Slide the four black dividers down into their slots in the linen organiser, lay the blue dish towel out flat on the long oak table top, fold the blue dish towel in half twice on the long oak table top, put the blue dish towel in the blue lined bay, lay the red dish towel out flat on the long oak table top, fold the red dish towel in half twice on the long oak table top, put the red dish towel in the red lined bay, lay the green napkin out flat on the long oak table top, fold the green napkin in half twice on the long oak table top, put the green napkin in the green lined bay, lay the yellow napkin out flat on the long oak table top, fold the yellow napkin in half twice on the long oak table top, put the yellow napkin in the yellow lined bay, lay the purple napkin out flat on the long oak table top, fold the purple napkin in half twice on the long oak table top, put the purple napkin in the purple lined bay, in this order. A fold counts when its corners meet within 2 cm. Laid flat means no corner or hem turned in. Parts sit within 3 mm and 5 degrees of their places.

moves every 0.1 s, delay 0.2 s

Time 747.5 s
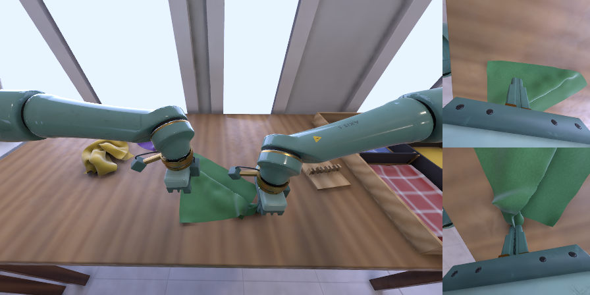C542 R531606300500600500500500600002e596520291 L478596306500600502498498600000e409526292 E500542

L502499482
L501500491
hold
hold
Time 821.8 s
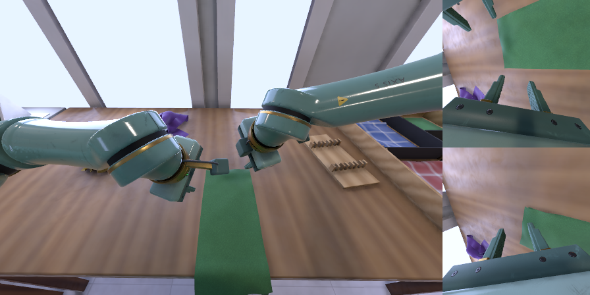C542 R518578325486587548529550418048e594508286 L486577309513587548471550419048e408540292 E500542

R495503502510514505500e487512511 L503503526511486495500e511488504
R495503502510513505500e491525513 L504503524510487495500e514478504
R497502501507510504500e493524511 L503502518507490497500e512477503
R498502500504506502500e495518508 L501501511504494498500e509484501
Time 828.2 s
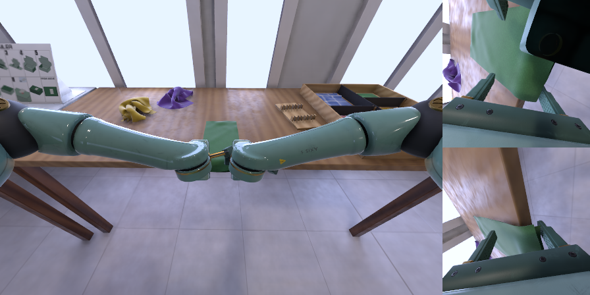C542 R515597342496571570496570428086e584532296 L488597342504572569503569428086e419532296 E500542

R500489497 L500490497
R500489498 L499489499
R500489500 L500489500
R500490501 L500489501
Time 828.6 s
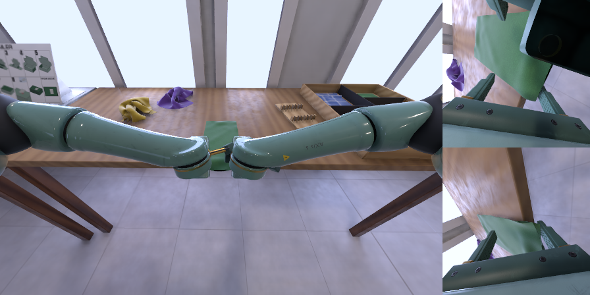C542 R515593340496571570496570428086e585530296 L488593340504572569503569428086e418530295 E500542

R500492502 L500491502
R500494502 L500493502
R500495501 L501495501
hold
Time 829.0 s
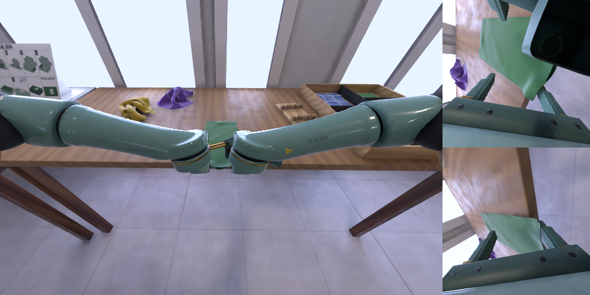C542 R515589341496571570496570428086e585528295 L489589341504572569503569428086e418528295 E500542

hold
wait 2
L500499497
R500499498 L500499495
R500498498 L499499494e500496499
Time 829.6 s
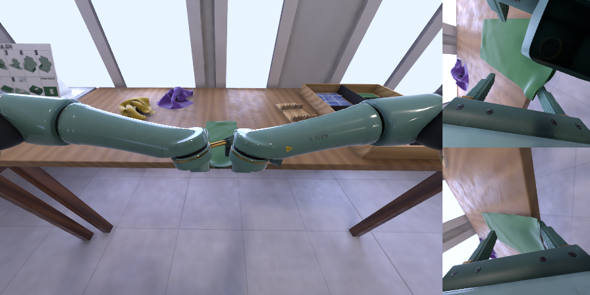C542 R515589341496571570496570428086e585527295 L489588341504572569503569428086e418527295 E500542

R500498498 L499499493e500495499
R500498498 L500499492
R500499498 L500500494
L500499497
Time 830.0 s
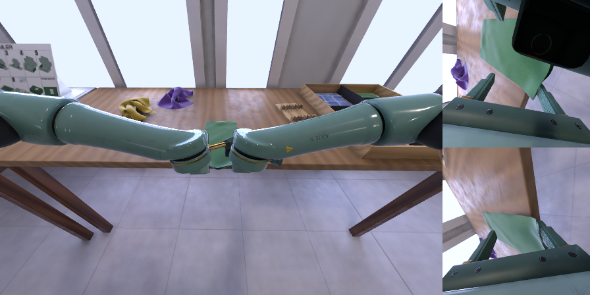C542 R515589341496571570496570429086e585527295 L489588339504572569503569428086e418526295 E500542

L500499498
hold
hold
R500501497500500500497 L500502498500500500497
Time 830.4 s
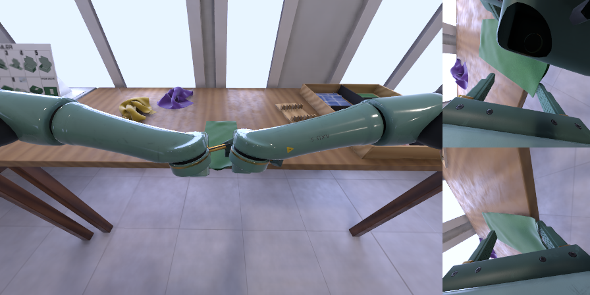C542 R515588341496571570496570428086e585527295 L489588338504572569503569428086e418526295 E500542

R500503494499500500500 L500504496
R500507491499500500497 L500507492499500500500
R499509488499500500500 L500509489499500500497
R499510487498500500497 L500510488499500500500
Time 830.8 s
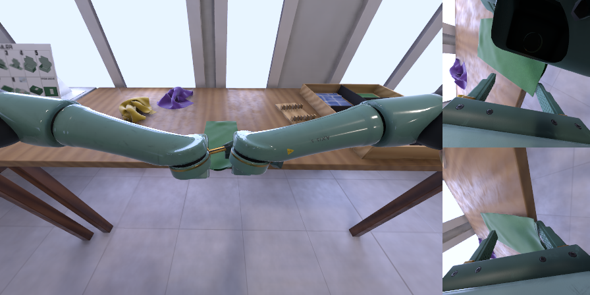C542 R515589339496572569496569428079e585527295 L489589336504572569503569428083e418526295 E500542

R500510488 L500509489498500500497
R500508491499500500497 L500507492
R500505494 L500505494499500500497
R500502496499500500497
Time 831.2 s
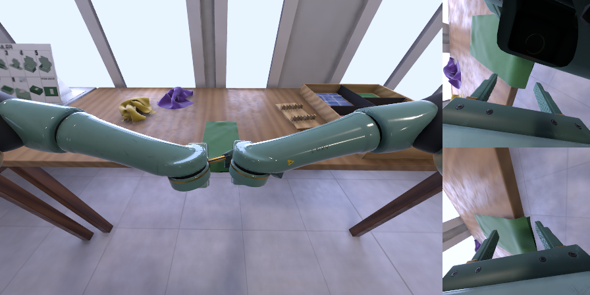C542 R515594334496573568496568427073e585529295 L489594332504574567503567426077e418528295 E500542

L500500498500500500497
R500499500500500500497
L500499500500500500497
R500499499500500500497 L500499500
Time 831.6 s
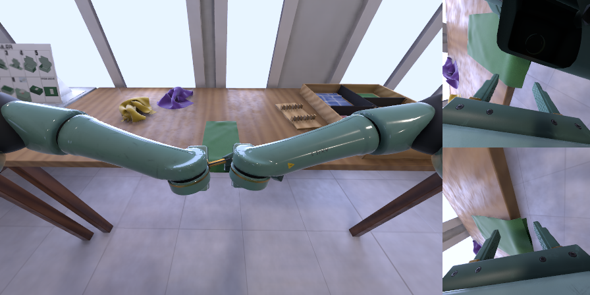C542 R515595333496574567496567426067e585530295 L489595331504574567503567426071e418529295 E500542

R500499499500500500460 L500499499500500500460
R500499499500500500460 L500499499500500500460
R500500500500500500465 L500499500500500500462
hold
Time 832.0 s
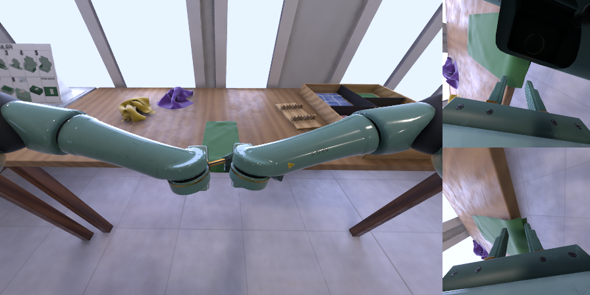C542 R515595333496574567496567426024e585530295 L489595331504574567503567426028e418529295 E500542

hold
hold
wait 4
R500500499500500500540 L500500499500500500540
R500500499500500500540 L500500499500500500540
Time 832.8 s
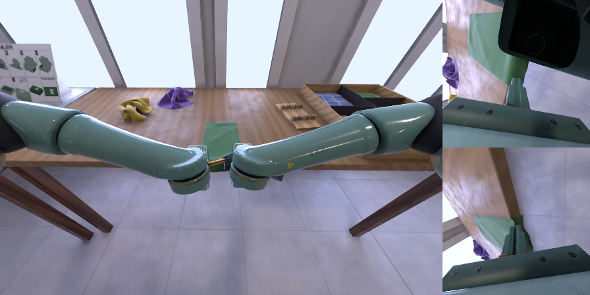C542 R515595333496574567496567426002e585530296 L489594331504574567503567426000e418529295 E500542

R500500500500500500540 L500500499500500500540
R500499500500500500540 L500499500500500500540
R500499499500500500537 L500499500500500500527
hold
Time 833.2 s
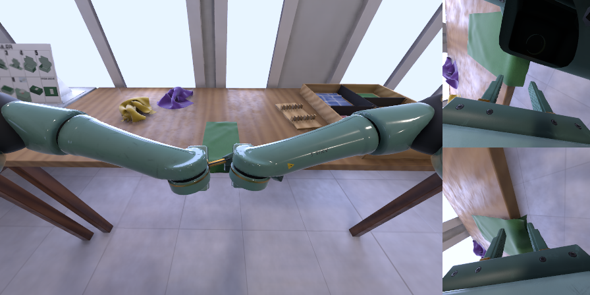C542 R515595333496574567496567426045e585530295 L489595331504574567503567426055e418529295 E500542

hold
hold
hold
hold
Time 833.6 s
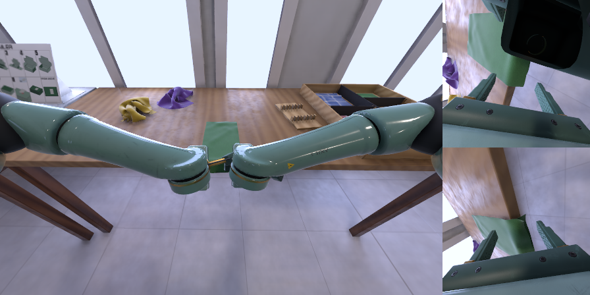C542 R515595333496574567496567426082e585530296 L489595331504574567503567426082e418529295 E500542

hold
R500501500 L500501500
R500502501 L500502502
R500505502 L500505505
R500508503 L500508507
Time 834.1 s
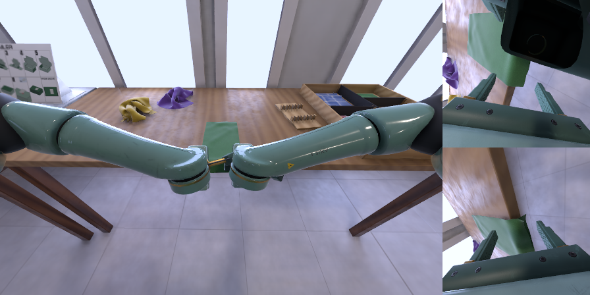C542 R515595333496574567496567426082e585530296 L489595331504574567503567426082e418529295 E500542

R500509505 L500509508
R500508506 L500508509
R500506508 L500506510
R500504510e499502501 L500505511
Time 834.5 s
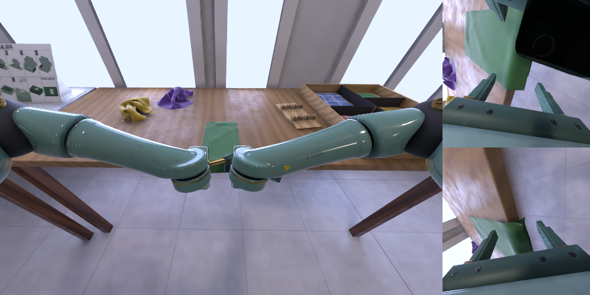C542 R515599335496574567496567426082e585533296 L489598334504574567503567425082e418532296 E500542

R500503511e499501501 L500503512
R500502511 L500502511
R500501508 L501501507
R500501504 L501501504
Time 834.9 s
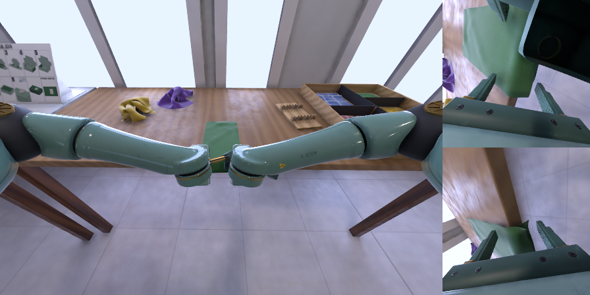C542 R515601339496574567496567426082e584534296 L489600339504574567503567425082e419535296 E500542

R500500502 L500500502
hold
hold
hold
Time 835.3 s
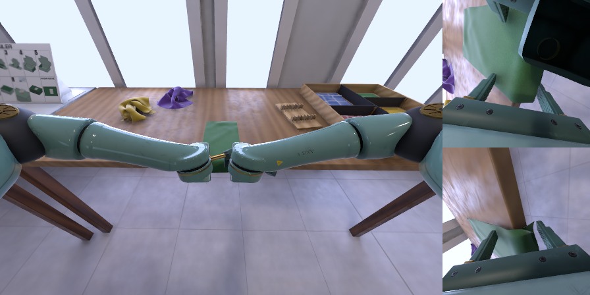C542 R515601342496574567496567426082e584535296 L489601341504574567503567425082e419536296 E500542

hold
R501498500
R501497501 L500497500
R501495502 L500494500
R501493503 L500492500
R500492500 L500492499
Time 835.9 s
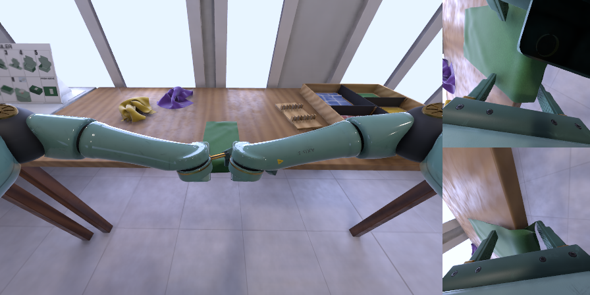C542 R515601342496574567496567426082e584535296 L489600342504574567503567426082e419535296 E500542

R500492497 L501493497
R500492495 L501493496
R500493494 L500493497
R500493494 L499494497
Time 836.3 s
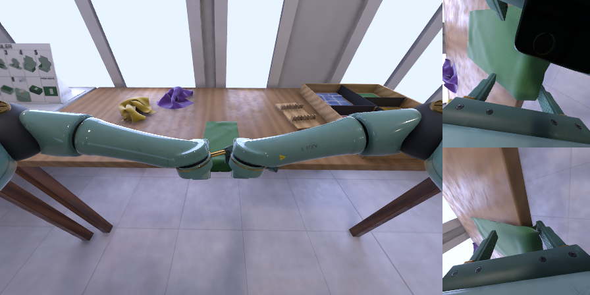C542 R515598342496574567496567426082e585533296 L489597341504574567503567426082e418534296 E500542

R500492494 L499494497
R501491495 L500493497
R500491497 L500492498
R500491498 L500492499
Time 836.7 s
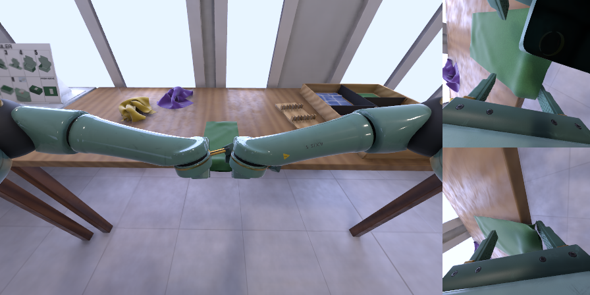C542 R515595340496574567496567426082e585531295 L489595340504574567503567426082e418532295 E500542

R500491499 L500492499
R500491500 L500492499
R500492501e500492499 L499492500
R500494501 L499494501
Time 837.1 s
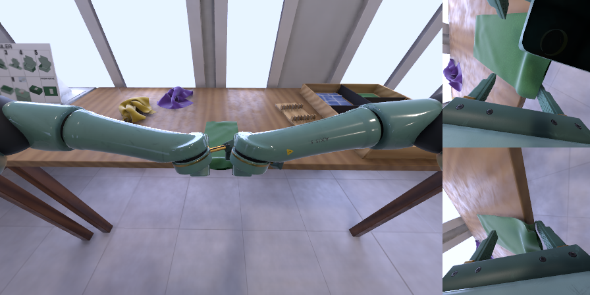C542 R515591339496574567496567426082e586529295 L489591340504574567503567426082e417530295 E500542

L500496501
R500498499
hold
L500499499
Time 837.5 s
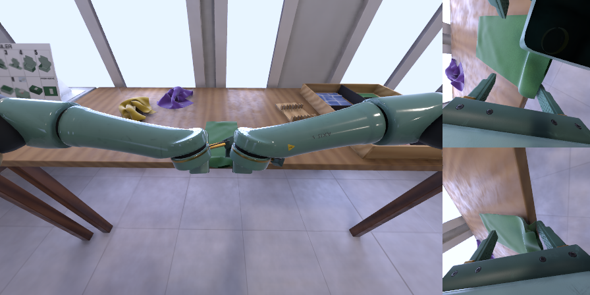C542 R515589339496574567496567426082e586527295 L488589340504574567503567425082e417529295 E500542

R500499500
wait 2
R500499498 L500499499
R500499497 L500498498
R500500496 L500498497
R500500496 L499498497
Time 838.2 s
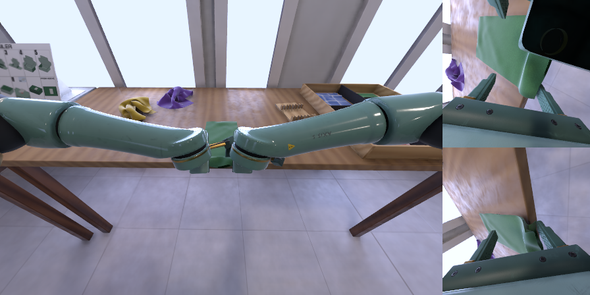C542 R515589339496574567496567426082e586527295 L488589340504574567503567426082e417529295 E500542

R500499495 L500499497
R500499495 L500499496
R500499496 L501498497e501496499
Le501496499
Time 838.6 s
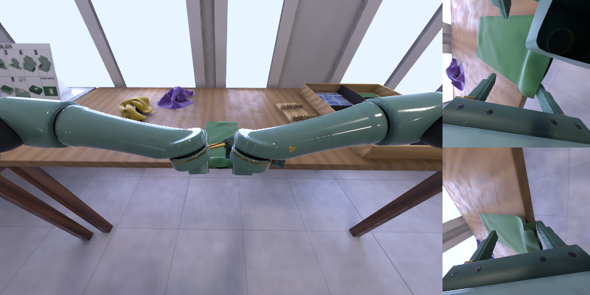C542 R515589338496574567496567426082e586526294 L488589339504574567504567426082e417528295 E500542

L500499499
hold
hold
hold
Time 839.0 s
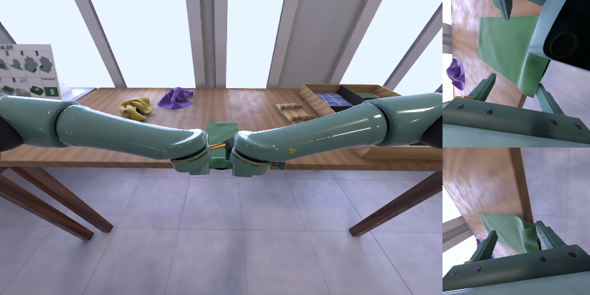C542 R515589337496574567496567426082e586527295 L489589339504574567503567426082e417528295 E500542

hold
hold
R500499494499500500500 L500499494499500500500
R500497488497500500500 L500497487497500500500
R502492480494499500500 L498492480494501500500
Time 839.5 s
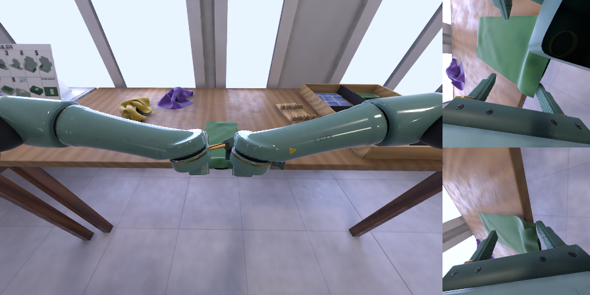C542 R515589337496574567496567426082e586527295 L488589338504575567503567425082e417528295 E500542

R505487476491499500500 L494487475491501500500
R510481477490499500500 L488481475490500500500
R516476482489500500500 L484476478490500500500
R521475488491500500500 L479474484491501500500
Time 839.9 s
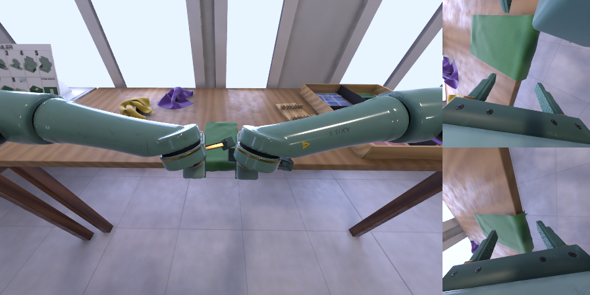C542 R517585328496580559497559419082e588524293 L487585329505581559503559419082e414526293 E500542

R525475492493500500500 L475474490493501500500e474484482
R527476494494500500500 L472475495494500500500
R527477496495500500500 L472476497495500500500
R528478497496500499500 L471477498496500500500
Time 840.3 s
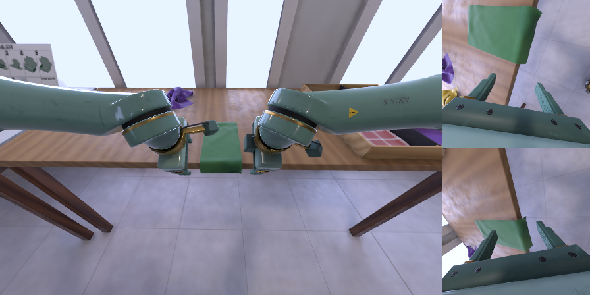C542 R526575324495587549497549413082e599519287 L477574324505587549502549413082e404519287 E500542

R530478497496500499500 L470477498496500501500
R530477497496500500500e523491477 L471476498496500501500e489495489
R529476497497500500500 L472476499496500500500e482493479
R528477498497500500500 L472477499497500500500
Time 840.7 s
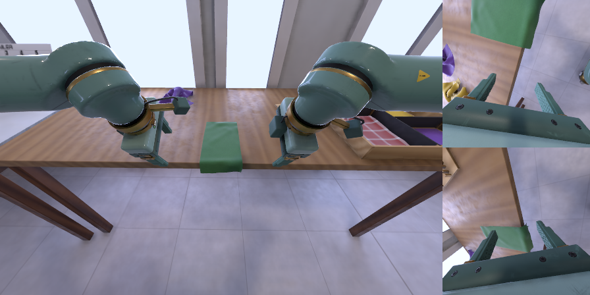C542 R539565322495590543497543410082e610516279 L464564323505590543502543410082e393516278 E500542

R526477497497500500500 L473478498497500500500
R520484497497500499500 L481485497
R511490500498500499500 L488491499
R505495500 L494496499499499500500
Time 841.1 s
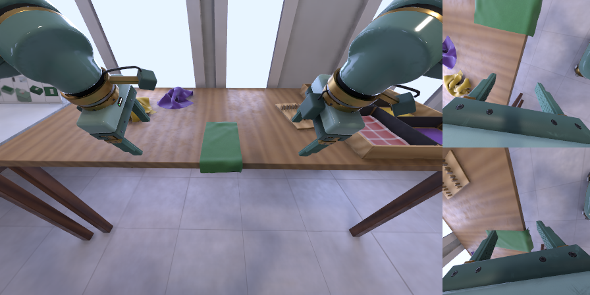C542 R550555321494592539497539408082e618512270 L453555322506592538502538408082e386513270 E500542

L498498499
hold
hold
hold
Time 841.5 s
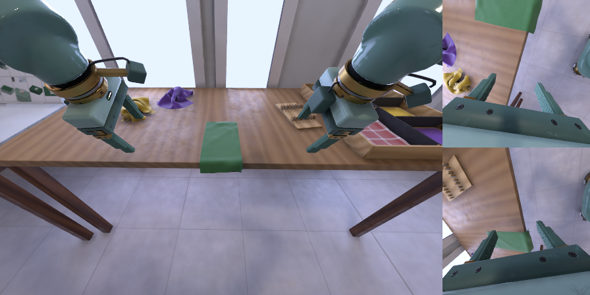C542 R552553321495592538498538408082e619512267 L450553322505593537502537407082e384513267 E500542

L502500499500502500500
L505501498499505499500
L510503496498508498500
L515505494498512497500e500501501
L520506492498516495500e500502501
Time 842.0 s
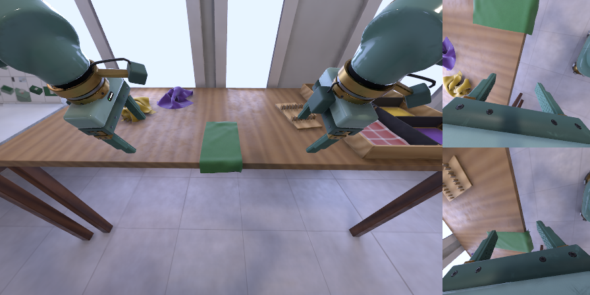C542 R552553321495592538498538408082e619512268 L452554321508593536498536407082e384513267 E500542

L525505490497520493500e500503502
L530505488497524491500e500505503
L535503485499526487500e500508503
L539500482500527484500e499511504
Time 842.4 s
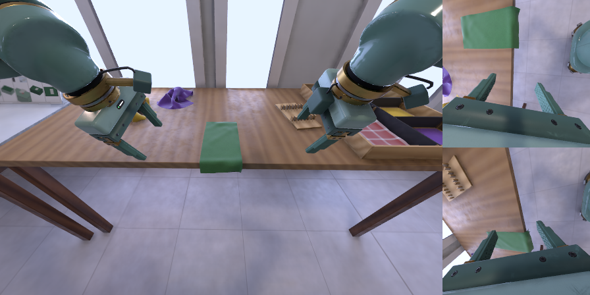C542 R552554321495592538498538408082e619512268 L462557318524593528476534409082e385515269 E500542

L541496482501528481500e499511504
L543490481503528477500e499511504
L544483482506526473500e499513504
L543476487508522470500e499513504
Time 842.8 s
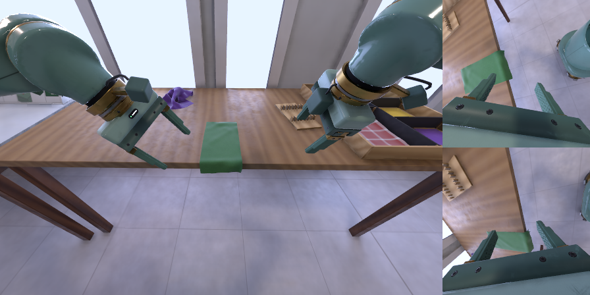C542 R552554321495592538498538408082e619512268 L479557311554583512450544425082e385518271 E500542

L539469491511517468500e500513504
L534464498513511467500e499516504
L527462509514504466500e499517504
L519461519514496468500e499516503
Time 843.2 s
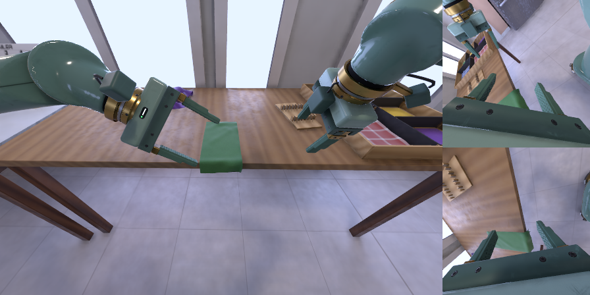C542 R552553321495592538498538408082e619512268 L497545305586551500456574448082e385522273 E500542

L510463529513487471500e499517503
L501465537510480475500e499514502
L492470543504475480500
L485475545499472484500e500509501
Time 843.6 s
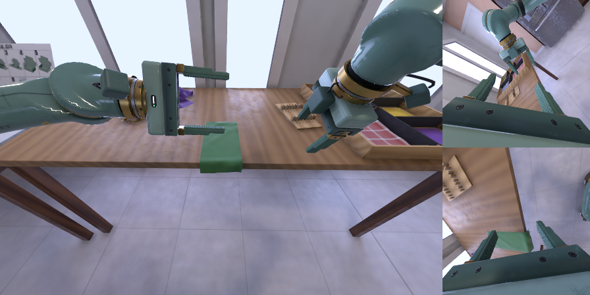C542 R552553321495592538498538408082e619511268 L504529315598508516498593464082e385528274 E500542

L479482543496471488500e500508501
L473494541493470492500e500506501
L469505538490470497500e500505501
L467514533488472501500e501504501
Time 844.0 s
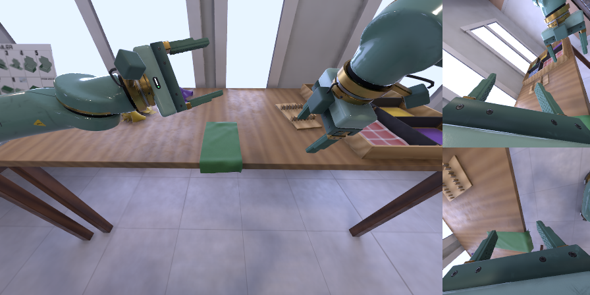C542 R552554321495592538498538408082e619512268 L497520334584490554531590468082e385532275 E500542

L466523526486474506500e501504501
L466529518486476509500e501504502
L467534511485479512500e501503502
L468534504485482515500e501502502
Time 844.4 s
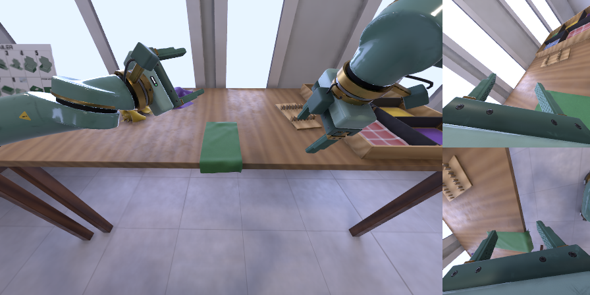C542 R552554321495592538498538408082e619512268 L483528347556505583540585467082e385534276 E500542

L470533497485485516500e501501501
L473531492485488517500e502502501
L476528490486491517500e502501502
L478526488487494516500e501501502
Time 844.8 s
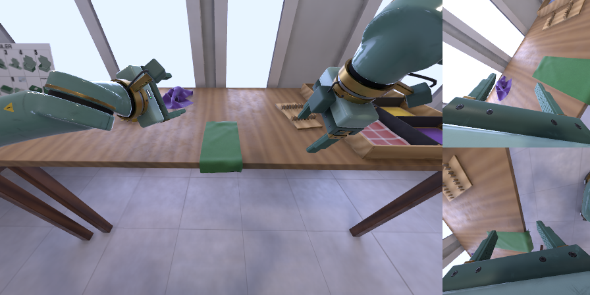C542 R552553321495592538498538408082e619512268 L470542348531533589531585458082e385535275 E500542

L480523488488495515500e501502502
L483517488490497514500e502501501
L486513487492498512500e501500501
L489510489493499510500e501500501
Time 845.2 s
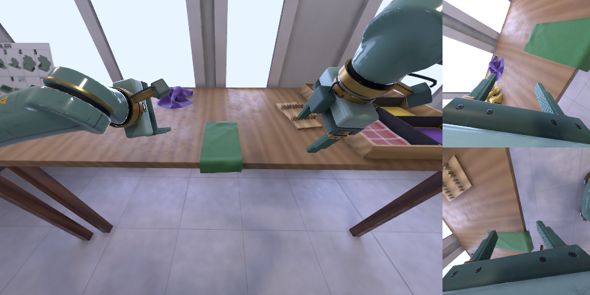C542 R552553321495592538498538408082e619512267 L461553343513554583515582444082e385536275 E500542

L491508493494499508500e501501501
L494504495496499505500e501500501
L497502496498500503500
hold
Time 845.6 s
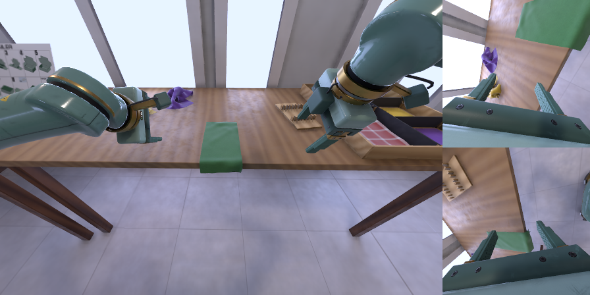C542 R552554321495592538498538408082e619512268 L456558340504563578505577437082e386537276 E500542

hold
L500500499
L500500499
hold
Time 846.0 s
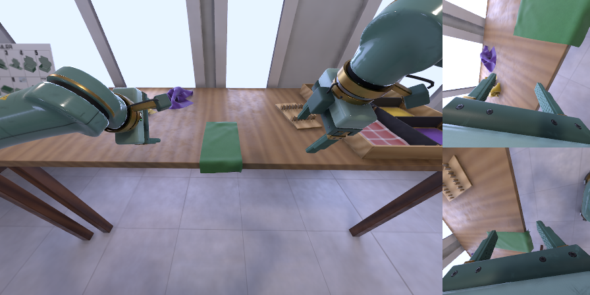C542 R552554321495592538498538408082e619512268 L456558339503564577503577436082e386536276 E500542

hold
R499500499
R497500498499498501500
R493501498499495502500
R489502497499492504500
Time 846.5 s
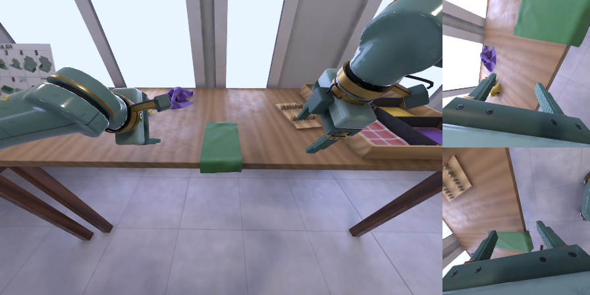C542 R552554321495592538498538407082e619512268 L456558339503564577503577436082e386536276 E500542

R483502495498489506500e501502500
R478502493498487508500e501502500
R473502492498485510500e501503501
R469500490498482513500e502506501
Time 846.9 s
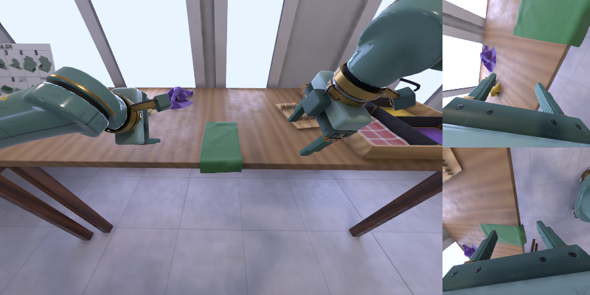C542 R546554319484593534508536407082e619513268 L456558339503564577503577436082e386536276 E500542

R465497488499481516500e502507501
R462493487500481519500e502509502
R459486487501481522500e502508501
R458480486502482525500e503508502
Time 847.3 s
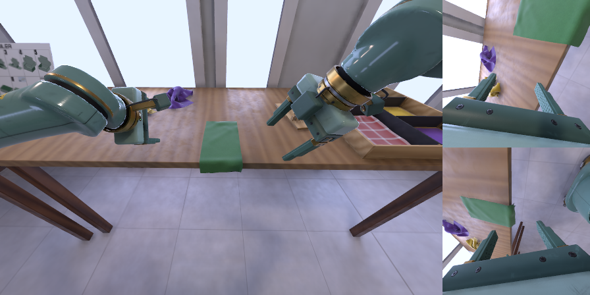C542 R532554315458587524525537411082e619514268 L456557338503564577503577436082e386536276 E500542

R459475488503484528500e503511502
R462468493504488531500e503512502
R467460498506493533500e503512501
R473455505507498533500e503511501
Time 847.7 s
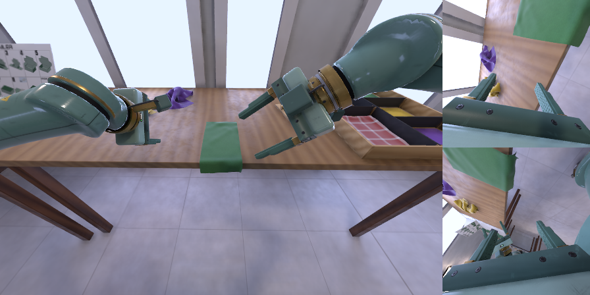C542 R514545310424564512530551419082e619518270 L456558339503564577503577436082e386536276 E500542

R482452514507503533500e502512502
R492454524507509532500e502514502
R502458535506516530500e503514501
R513463541505522526500
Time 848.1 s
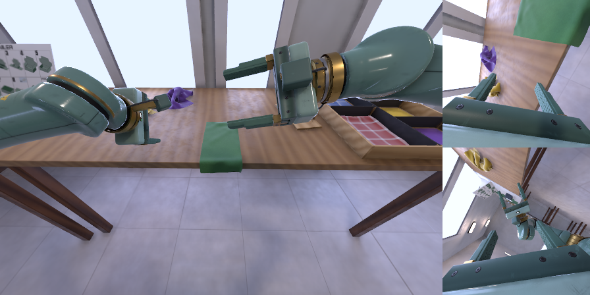C542 R504526314404520516502567426082e620522271 L456558339503564577503577436082e386536276 E500542

R523474546503527521500e502514501
R529485549501529516500e501513502
R532497547499531509500e500511503
R533506539497531503500e499509503
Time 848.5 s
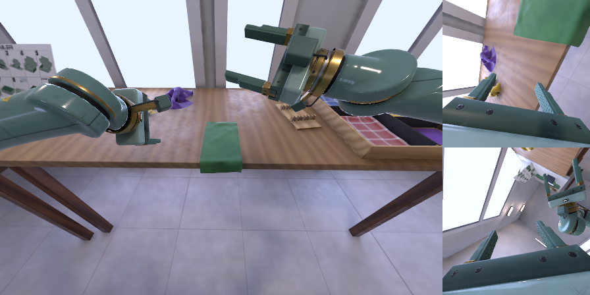C542 R510513333414486548455564438082e621527272 L456558339503564577503577436082e386536276 E500542

R531516531494529496500e498507504
R529525523492526490500e497505504
R527532516490524485500e497504505
R525537508488520481500e496504505
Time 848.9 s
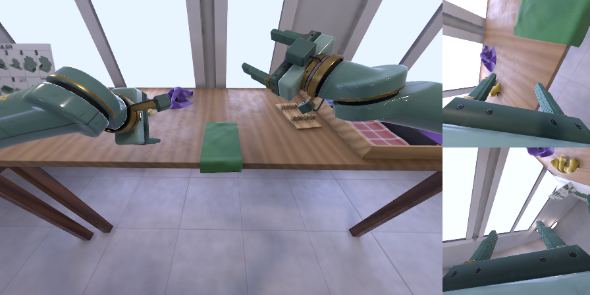C542 R524517349442489581432561460082e621531273 L456558339503564577503577436082e386536276 E500542

R523540501486516478500e496504504
R521540495485512476500e496503504
R519539490485509476500e496503504
R517537487485505476500e497504504
